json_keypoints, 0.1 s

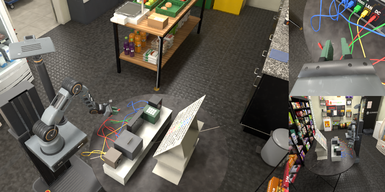R 144 513 113, 46 72 -52, 86 -51 5, 26. Base. Camera 1055 -322 1535, -42 56 -72, 79 61 1
{"arm": {"points": [88.5, 427.2, 174.8, 124.7, 525.1, 111.4, 163.8, 501.6, 113.8]}, "base": [0.0, 0.0, 0.000]}

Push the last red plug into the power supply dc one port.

{"arm": {"points": [77.0, 451.1, 158.9, 99.9, 553.0, 95.5, 141.6, 534.4, 97.1]}, "base": [-0.1, 0.0, 0.000]}
